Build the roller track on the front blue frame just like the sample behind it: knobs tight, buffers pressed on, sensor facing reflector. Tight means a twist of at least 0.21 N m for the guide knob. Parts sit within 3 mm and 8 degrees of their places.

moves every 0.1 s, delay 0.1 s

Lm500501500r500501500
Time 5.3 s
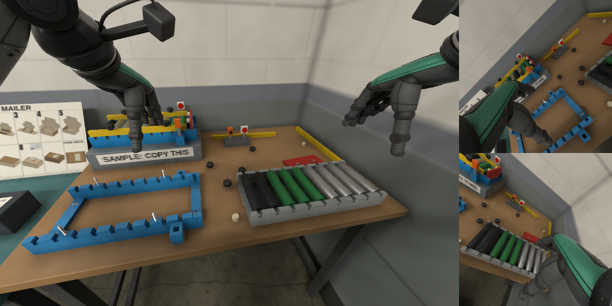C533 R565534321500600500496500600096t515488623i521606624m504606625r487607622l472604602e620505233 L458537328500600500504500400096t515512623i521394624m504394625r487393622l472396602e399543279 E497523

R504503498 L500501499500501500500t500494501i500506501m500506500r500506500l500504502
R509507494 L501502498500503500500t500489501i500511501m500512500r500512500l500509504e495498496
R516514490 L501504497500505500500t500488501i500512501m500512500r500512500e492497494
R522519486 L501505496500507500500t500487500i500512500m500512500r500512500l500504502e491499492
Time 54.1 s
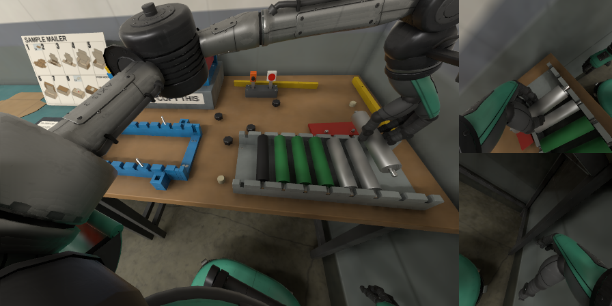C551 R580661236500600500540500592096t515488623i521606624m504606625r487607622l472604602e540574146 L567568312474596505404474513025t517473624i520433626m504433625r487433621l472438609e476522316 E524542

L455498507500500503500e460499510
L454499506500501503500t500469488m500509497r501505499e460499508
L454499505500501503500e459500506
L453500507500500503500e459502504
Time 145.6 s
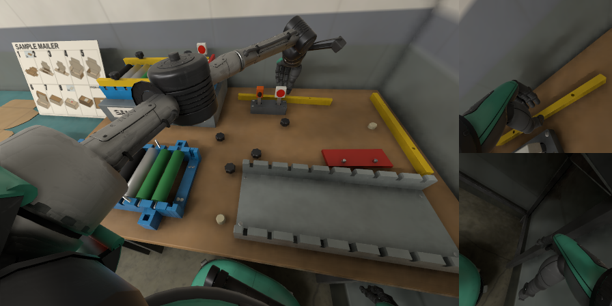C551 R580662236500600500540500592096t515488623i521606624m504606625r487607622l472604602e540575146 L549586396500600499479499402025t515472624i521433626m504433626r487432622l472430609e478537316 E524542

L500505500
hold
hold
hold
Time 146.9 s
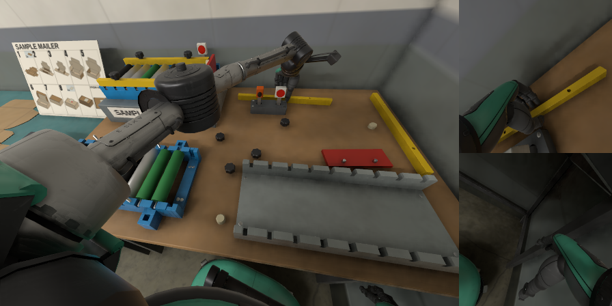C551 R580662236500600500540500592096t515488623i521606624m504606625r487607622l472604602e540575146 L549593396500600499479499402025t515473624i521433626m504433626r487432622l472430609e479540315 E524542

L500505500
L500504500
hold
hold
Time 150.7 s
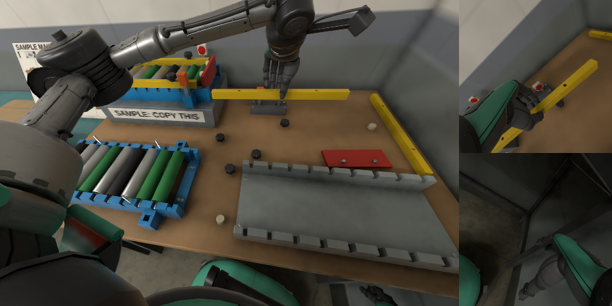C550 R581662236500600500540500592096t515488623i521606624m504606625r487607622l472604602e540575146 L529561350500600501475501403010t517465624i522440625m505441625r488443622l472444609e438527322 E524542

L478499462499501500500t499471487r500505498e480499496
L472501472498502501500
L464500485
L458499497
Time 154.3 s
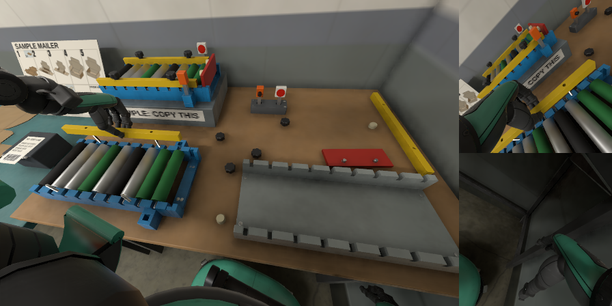C551 R580662236500600500540500592096t515488623i521606624m504606625r487607622l472604602e540575146 L421573335500600502471501404010t515465624i519440625m504442625r487444622l472444609e375533236 E524542

hold
hold
hold
L500499500501500499500
L500500500
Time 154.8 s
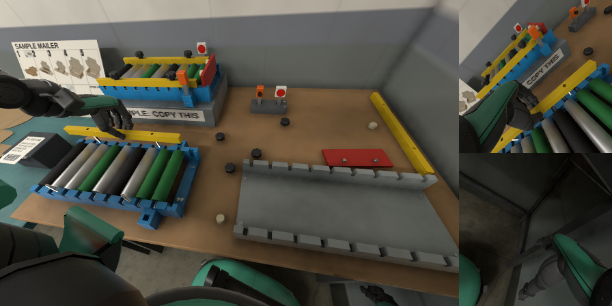C551 R580662236500600500540500592096t515488623i521606624m504606625r487607622l472604602e540575146 L421574334500600502471502404010t515466624i519440625m504442625r487444622l472444609e375533236 E524542

hold
L499500500
hold
L500501500
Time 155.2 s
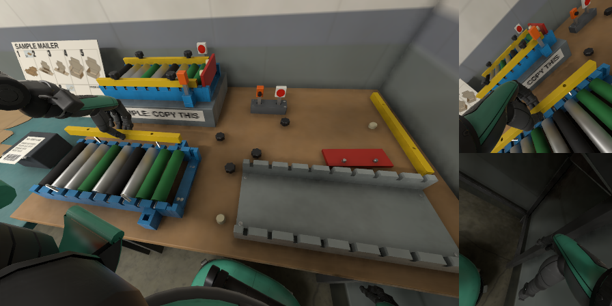C551 R580662236500600500540500592096t515488623i521606624m504606625r487607622l472604602e540575146 L421575334501600502471502404010t515466624i519440625m504442625r487444622l472444609e375533235 E524542

hold
L501502500
L500502500
L500502500
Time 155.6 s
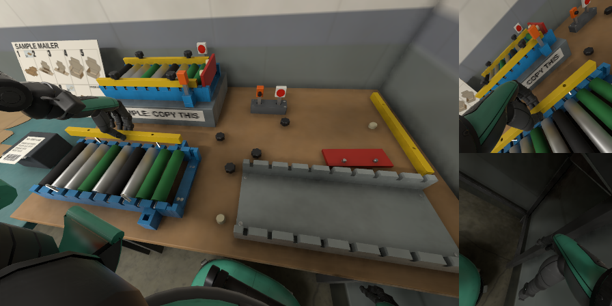C551 R580662236500600500540500592096t515488623i521606624m504606625r487607622l472604602e540575146 L421575335501600502471502404010t515466624i519440625m504442625r487444622l472444609e375533235 E524542

L500502500
hold
L500502499
L500502499
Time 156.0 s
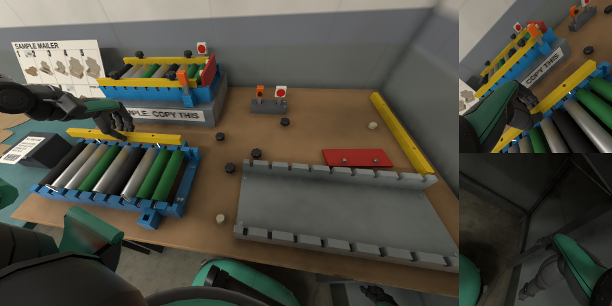C551 R580662236500600500540500592096t515488623i521606624m504606625r487607622l472604602e540575146 L421576334501600502471502404010t515466624i519440625m504442625r487444622l472444609e375533235 E524542

L500502500
hold
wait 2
L500500499
L500502499
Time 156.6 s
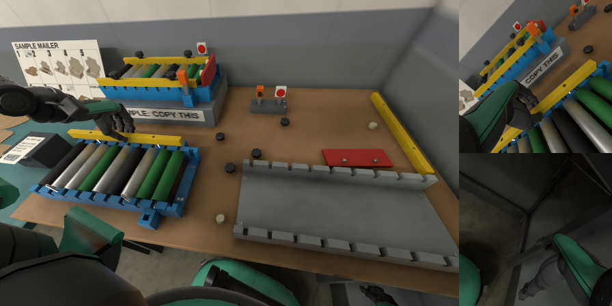C551 R580662236500600500540500592096t515488623i521606624m504606625r487607622l472604602e540575146 L421577334501600502471502404010t515466624i519440625m504442625r487444622l472444609e375533235 E524542

L500504500
L501505500
L501504500
L500504500
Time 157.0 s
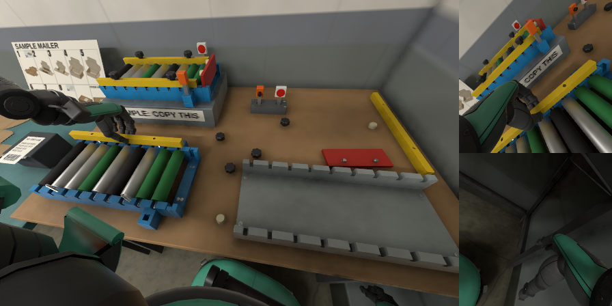C551 R580662236500600500540500592096t515488623i521606624m504606625r487607622l472604602e540575146 L421579334501600502471502404010t515466624i519440625m504442625r487444622l472444609e375532234 E524542

L500504500
L500504500
L500504500
L500505500
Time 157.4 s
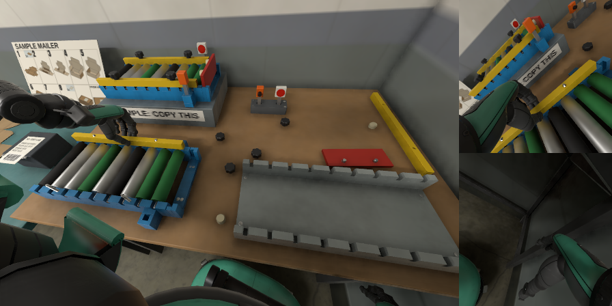C551 R580662236500600500540500592096t515488623i521606624m504606625r487607622l472604602e540575146 L421581334501600502471502404010t515466624i519440625m504442625r487444622l472444609e375532234 E524542

L500504500
hold
Li501519492r501504498
hold
L500501500
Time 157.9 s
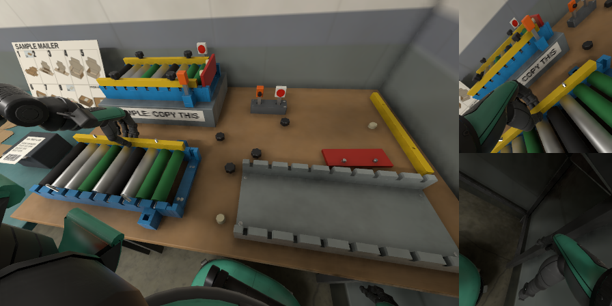C551 R580662236500600500540500592096t515488623i521606624m504606625r487607622l472604602e540575146 L421582335501600503471503404010t515466624i520440625m504442625r488444621l472444609e375532235 E524542

L500500500i499517493m499507497r500503499
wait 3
Li500518492m501506497
hold
hold
Li498517493
Lt498479492i499512496m500504498r500503499
Lt499494498i500503499m500501499r500501500
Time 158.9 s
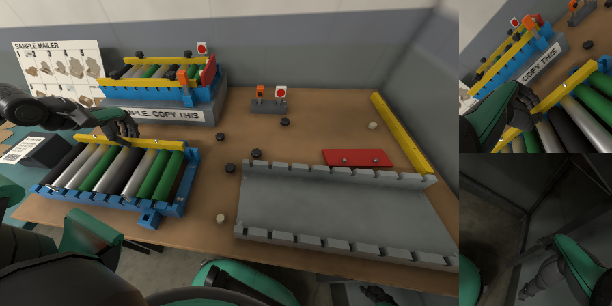C551 R580662236500600500540500592096t515488623i521606624m504606625r487607622l472604602e540575146 L421582334500600502471502404010t515466624i522440625m503442625r487444622l472444609e375532235 E524542

Lt500501500i501500500m500499500r500499500l500499500
Lt500501500i500499500m500499500r500498500l500498500
Lt500501500i500498500m500498500r500498500l500497500
Lt500502500i500498500m500497500r500497500l500497500
Lt500506500i500494500m500494500r500492500l500493500
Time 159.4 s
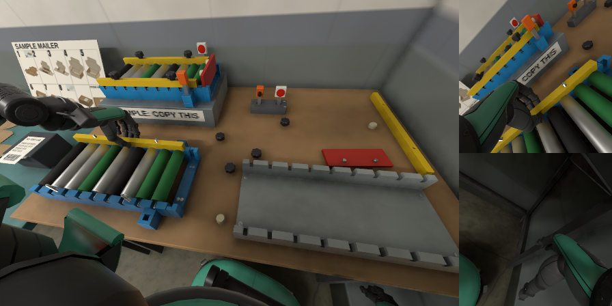C551 R580662236500600500540500592096t515488623i521606624m504606625r487607622l472604602e540575146 L421582334500600502471502404015t516468624i523438626m503440625r487442622l472442609e375532235 E524542

Lt499512500i499489500m500489500r500488500l498485500
Lt499512500i499488500m501488500r501491500l500486501
Li499493500m501491500r500490500l500488500
Lt500503500
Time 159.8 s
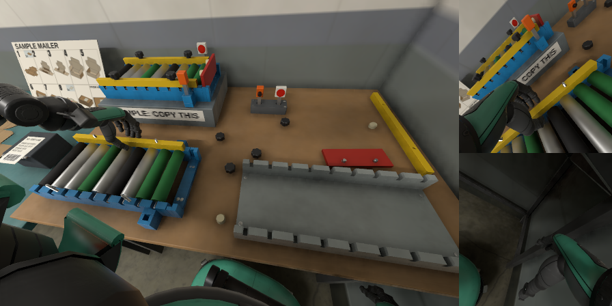C551 R580662236500600500540500592096t515488623i521606624m504606625r487607622l472604602e540575146 L421582334501600502471502404035t515479624i522428626m503429625r487431622l471429609e375532235 E524542

hold
hold
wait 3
L500498500l501499500
L500490500
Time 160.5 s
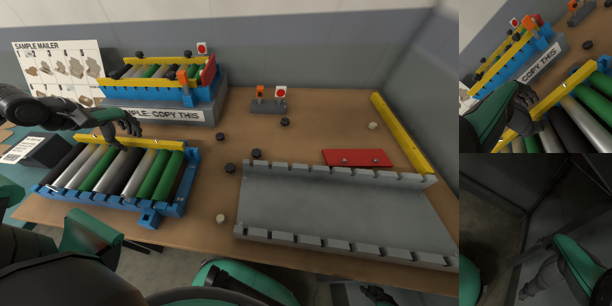C551 R580662236500600500540500592096t515488623i521606624m504606625r487607622l472604602e540575146 L421582334501600502471502404042t515482624i522425626m504425625r487424622l472423609e375532235 E524542

L501482500
L503477500
L508475500500501500500
L517480501500507500500
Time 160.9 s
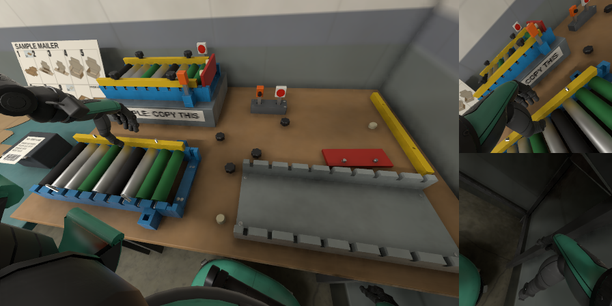C551 R580662236500600500540500592096t515488623i521606624m504606625r487607622l472604602e540575146 L422576335500600503471503404042t515482624i521425626m504425625r487424622l473422609e375532235 E524542

L526488502499513500500e497503520
L531495502499515500500e497503524
L533500501499515500500e498502526
L534500501500515500500
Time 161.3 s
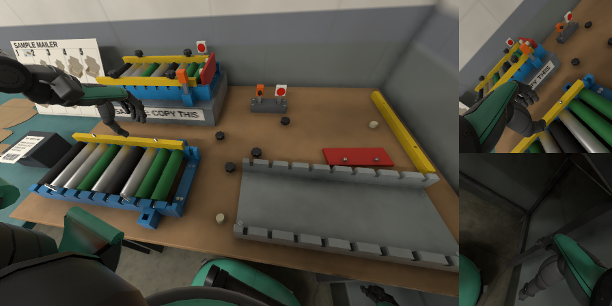C551 R580661236500600500540500592096t515488623i521606624m504606625r487607622l472604602e540574146 L432569335500600502456502410042t515482624i521425626m504425625r487424622l473422609e374532242 E524542

L534500501500515500500
L534500503499516500500
L534501504499516501500
L536502504500515500500
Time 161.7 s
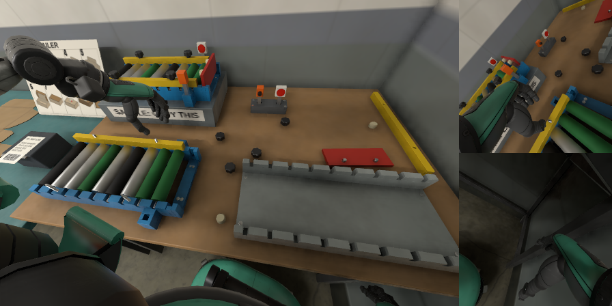C551 R580661236500600500540500592096t515488623i521606624m504606625r487607622l472604602e540574146 L447570336500600501436501423042t515482624i521425626m504425625r487424622l473422609e374531256 E524542

L537503505500514500500
L536507507500513500500
L535512511500511500500
L536517515500510500500
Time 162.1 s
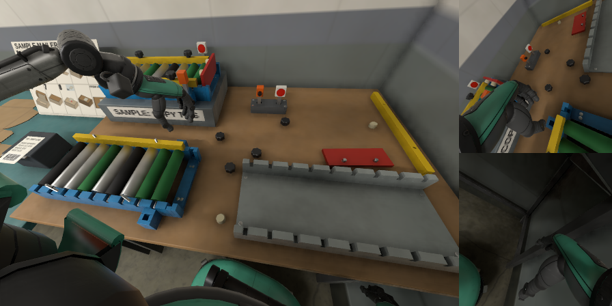C551 R580661236500600500540500592096t515488623i521606624m504606625r487607622l472604602e540574146 L462572338499600500421499439042t515482624i521425626m504425625r487424622l473422609e377531272 E524542

L536519517500509499500
L533518515501508499500
L528515513501507500500
L520511510500505500500
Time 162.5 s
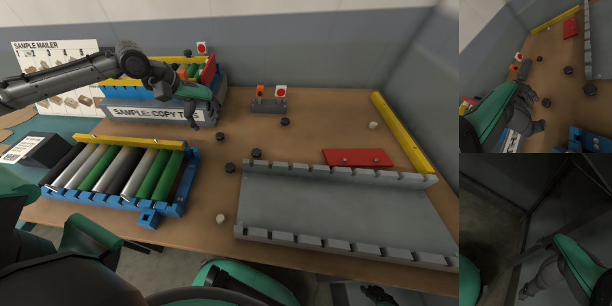C551 R580661236500600500540500592096t515488623i521606624m504606625r487607622l472604602e540574146 L478579344499600500413499451042t515482624i521425626m504425625r487424622l473422609e385532289 E524542

L513507507501503499500
L507503503501502499500
hold
hold
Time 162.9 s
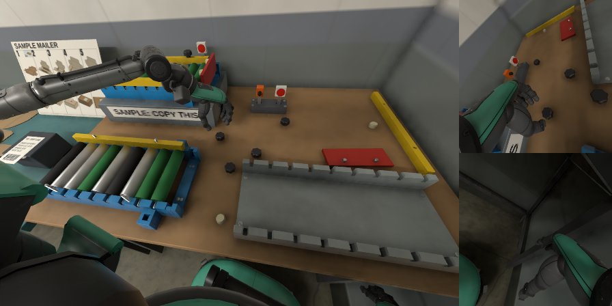C551 R580661236500600500540500592096t515488623i521606624m504606625r487607622l472604602e540574146 L484583348500600500410500456042t515482624i521425626m504425625r487424622l473422609e390534295 E524542

hold
Lt500501500i499498500m500501500
Lt500508501i498490501m500511494r501506498l500502500
Lt500519501i496479501m501527476r501523485l502518496
Lt500523500i495477499m502529463r502533465l505533481
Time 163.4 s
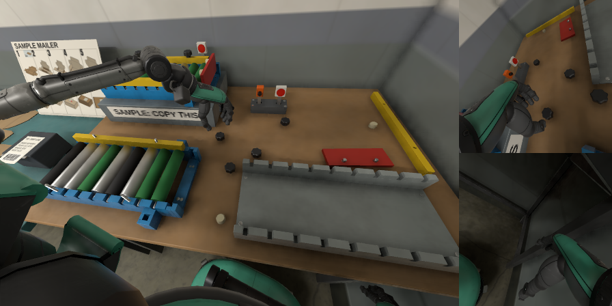C551 R580661236500600500540500592096t515488623i521606624m504606625r487607622l472604602e540574146 L484583348500600500410500456044t515484625i521422626m504428624r487426621l473422609e390534295 E524542

Lt501522498i496481497m502518460r502527453l506535460
Lm501505474r502511462l503519460
Lt500506498i499495498m500501490l501505473
Lm500500496r500500494l500500489
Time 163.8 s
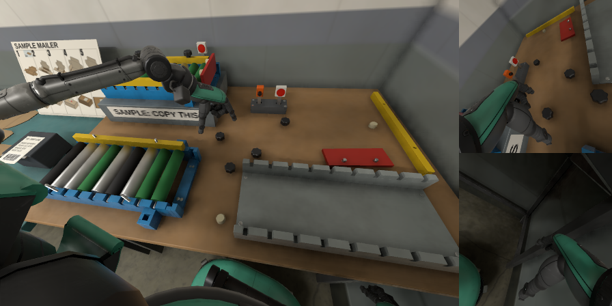C551 R580661236500600500540500592096t515488623i521606624m504606625r487607622l472604602e540574146 L484583348500600500410500456069t515510624i516396624m506457578r490460573l479462572e390534295 E524542

Lr500500498
Ll500500498
hold
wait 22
L500502500t500489502i500512502
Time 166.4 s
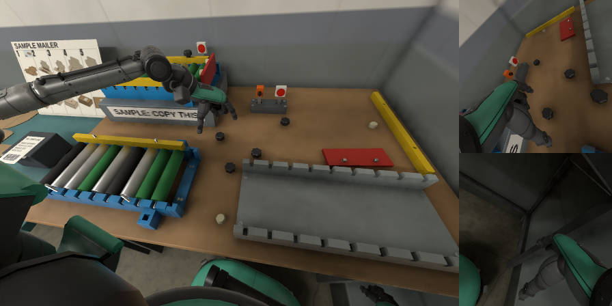C551 R580661236500600500540500592096t515488623i521606624m504606625r487607622l472604602e540574146 L484583348500600500410500456071t515512623i515394623m506457574r490460566l478461560e390534295 E524542

L500506500t500483502i500518502
L499509499t500484501i500516501
L499511499t500489500i500512500
L499514500t500490500i500512500
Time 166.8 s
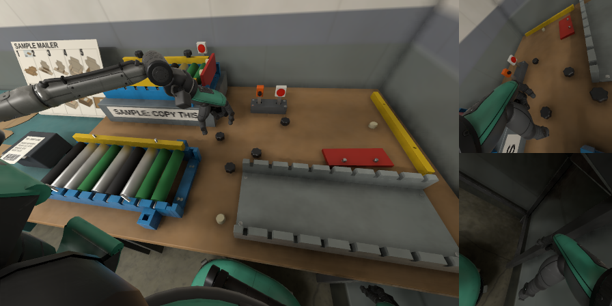C551 R580661236500600500540500592096t515488623i521606624m504606625r487607622l472604602e540574146 L484586347500600500410500456046t515495625i515412625m506457574r490460566l478461560e390534295 E524542

L500515500t500493500i500506500e501499501
L500514500t500495500i500505500
L500511499t500497500
L499510498t500497500
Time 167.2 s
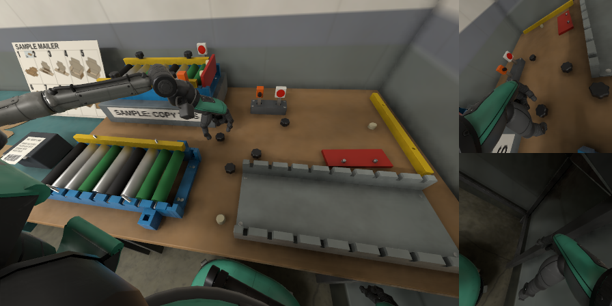C551 R581662236500600500540500592096t515488623i521606624m504606625r487607622l472604602e540575146 L484593348500600500410500456033t515487625i515421625m506457574r490460566l478461560e390535296 E524542

L500506499t500497500
L500503500t500496499i500506499m500500499r500500499l501500499
Lt500499500i500501500m500500499r499500500
Li500499500m500499500r499500500
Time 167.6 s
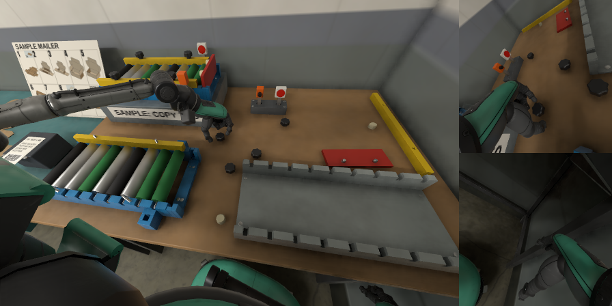C551 R581662236500600500540500592096t515488623i521606624m504606625r487607622l472604602e540575146 L484595347500600500410500456027t515483624i515425625m506457574r490460566l479461560e390535296 E524542

Lm500500501r500500501
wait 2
Lt500494500i500504500
hold
Lt500494500i500504500
Lt500495500i500504500
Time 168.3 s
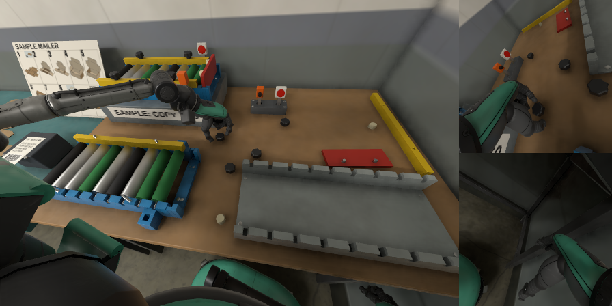C551 R581662236500600500540500592096t515488623i521606624m504606625r487607622l472604602e540575146 L484595347500600500410500456024t515480625i515426625m506457575r490460567l479461560e390535296 E524542

Lt500495500i500504500
Lt500495500i500504500
Lt500495500i500504500
Lt500495500i499504500
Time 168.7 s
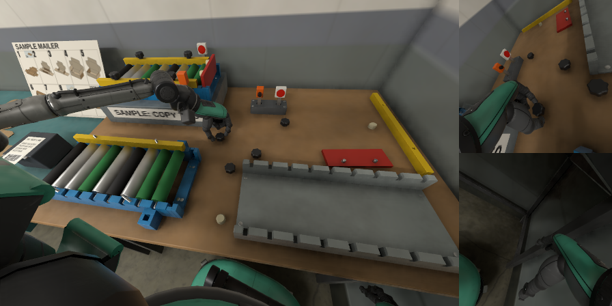C551 R581662236500600500540500592096t515488623i521606624m504606625r487607622l472604602e540575146 L484595347500600500410500456016t515474625i515430625m506457575r490460567l479461560e390535296 E524542

Lt500499500i499500500
Lt501493498i501506499m500500499r500500499
Lt501487496i502513497m500500497r500500497l500500498
Lt501483495i502517495l501500497
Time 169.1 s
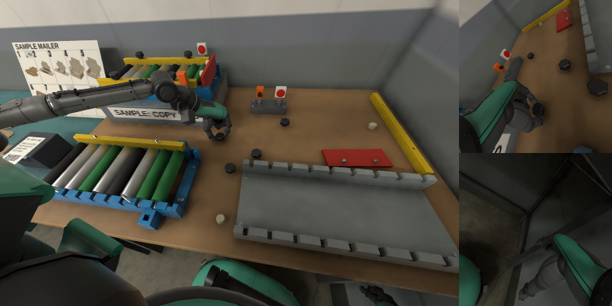C551 R581662236500600500540500592096t515488623i521606624m504606625r487607622l472604602e540575146 L484595347500600500410500456014t515472625i515431625m506457574r490460566l479461559e390535296 E524542

Li502517495m500500497r500500497
Lt501484495i502518495m500500497r500500497l501499497
Lm500500497r500500497
Lm500500497r500500497l500500498
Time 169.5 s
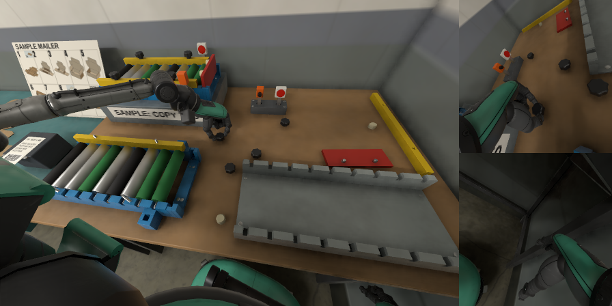C551 R581662236500600500540500592096t515488623i521606624m504606625r487607622l472604602e540575146 L484595347500600500410500456012t515471624i515432625m506457570r490460563l479461556e390535296 E524542

Li503517495m500500497r500500497l500500498
L500496500
L500489500t501483495m500500497r500499497l500499498
L500480500
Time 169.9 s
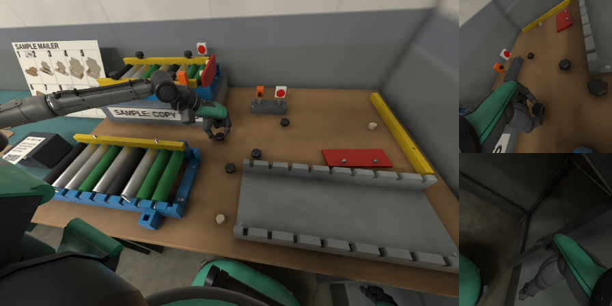C551 R581662236500600500540500592096t515488623i521606624m504606625r487607622l472604602e540575146 L484594347500600500410500456012t515471624i515432625m506456567r490460559l479460553e390535296 E524542

L500473500
L498469499m500499498r500499499l500499499
L495468498
L488472495500499500500
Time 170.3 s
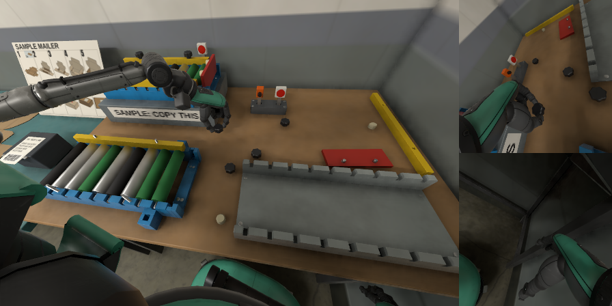C551 R580662236500600500540500592096t515488623i521606624m504606625r487607622l472604602e540575146 L484584347500600500410500456012t514471624i515432625m506456564r490459557l479459552e389534295 E524542

L480479491t502483495m500499499r499499499l500499499
L473485489499498500500
L469488488499497500500
L466490488500497501500
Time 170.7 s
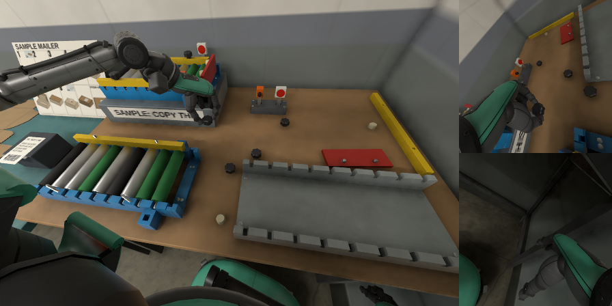C551 R580662236500600500540500592096t515488623i521606624m504606625r487607622l472604602e540575146 L476574344500600500411500454012t514471624i515432625m506455563r490458556l478458551e384532287 E524542

L464491488500498501500e484501465
L464491488499498500500e487503465
L465493487499498500500e489504465
L466496487
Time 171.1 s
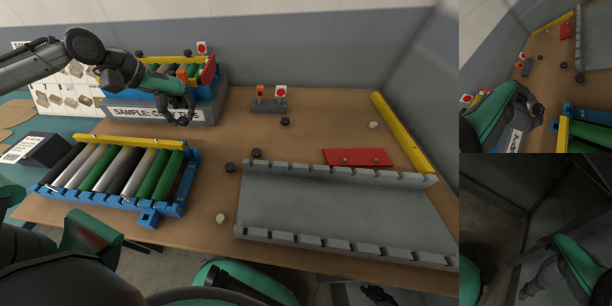C551 R580661236500600500540500592096t515488623i521606624m504606625r487607622l472604602e540574146 L460569338500600500413500451012t514471624i515432625m506455562r490458556l478458551e377531272 E524542

L465500485
L468505486
L474507490
L483508494
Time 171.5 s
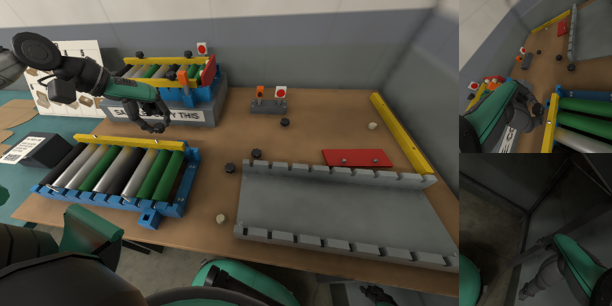C551 R581662236500600500540500592096t515488623i521606624m504606625r487607622l472604602e540575146 L446570333500600500414500450012t514471624i515432625m506455562r490458556l478458551e374533256 E524542

L493509497
L499508499
hold
L500500500
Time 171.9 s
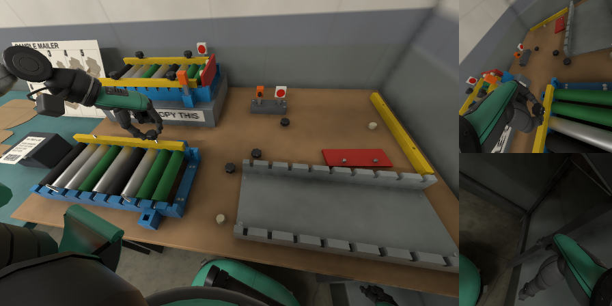C551 R581662236500600500540500592096t515488623i521606624m504606625r487607622l472604602e540575146 L441573331500600500414500450012t514471624i515432625m506455562r490458556l478458551e374533251 E524542

hold
hold
L500500500
L501502501
L502503501
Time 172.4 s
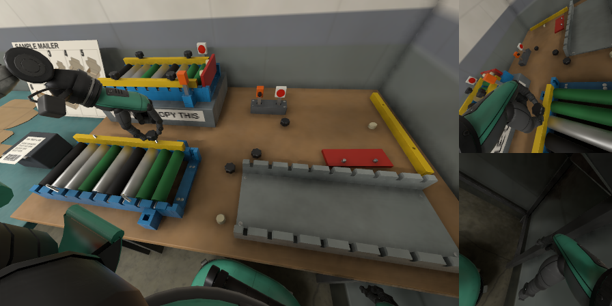C551 R580662236500600500540500592096t515488623i521606624m504606625r487607622l472604602e540575146 L441574331500600500414500450012t514471624i515432625m506455562r490458556l478458551e374533251 E524542

L501503501
hold
L500502500
hold
